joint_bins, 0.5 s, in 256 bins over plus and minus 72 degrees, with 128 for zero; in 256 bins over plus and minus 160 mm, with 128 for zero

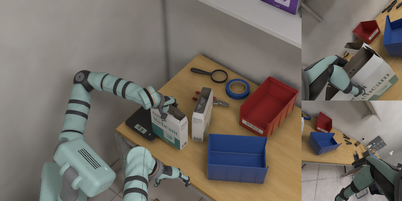R joints 157 44 -90 101 -109 101 -123, 465 41 331, 0 0 -100, 100 0 0, 81, tips 13 -10 103, 18 89 104, 3 89 105. L joints -39 109 74 115 110 -107 114, 486 436 207, 0 -1 -100, -70 -71 1, 49, tips 13 -3 105, 18 -64 105, 4 -65 105. Torso joints 105. Camera 445 -734 1674, -2 65 -76, 100 -6 -7

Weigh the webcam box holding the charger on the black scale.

128 128 128 128 128 128 128 255 128 128 128 128 128 128 128 128 128 128 103 129 116 120 137 88 108 128 128 128 128 128 128 128 128 128 128
